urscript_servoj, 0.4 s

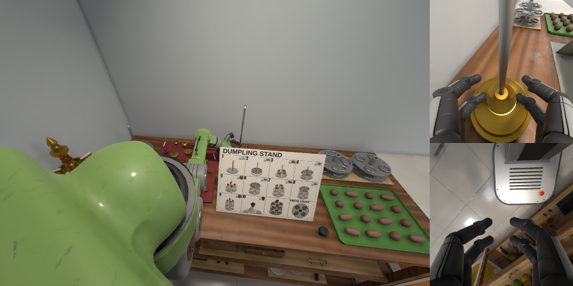R joints -10 -55 25 115 148 103 68, 192 -176 705, 0 0 -100, 0 100 0, 29, tips 18 -23 147, 18 23 146, -18 23 146, -18 -23 147. L joints 47 31 27 25 82 -90 28, 633 493 859, 71 -41 -57, -50 -87 0, 70, tips 18 43 146, 18 -43 146, -18 -34 146, -18 34 146. Torso joints 692. Base. Head 50 42. Camera 86 65 1546, 48 57 -67, 77 -64 0
servoj([-0.1822, -0.9532, 0.4413, 2.0024, 2.5801, 1.7997, 1.1908]) # right
rq_move(195) # right
set_thumb([0.018, -0.023, 0.147]) # right
set_index([0.018, 0.023, 0.146]) # right
set_middle([-0.018, 0.023, 0.146]) # right
set_ring([-0.018, -0.023, 0.147]) # right
servoj([0.8178, 0.5385, 0.4770, 0.4346, 1.4364, -1.5674, 0.4923]) # left
rq_move(114) # left
set_thumb([0.018, 0.043, 0.146]) # left
set_index([0.018, -0.043, 0.146]) # left
set_middle([-0.018, -0.034, 0.146]) # left
set_ring([-0.018, 0.034, 0.146]) # left
set_torso([0.692])
set_base([0.000, 0.000, 0.0000])
set_head([0.8711, 0.7331])

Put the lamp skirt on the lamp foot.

servoj([0.8187, 0.5377, 0.4775, 0.4352, 1.4347, -1.5678, 0.4919]) # left
rq_move(113) # left
set_thumb([0.018, 0.043, 0.147]) # left
set_middle([-0.018, -0.039, 0.146]) # left
set_ring([-0.018, 0.038, 0.146]) # left
set_base([0.000, 0.000, -0.0004])
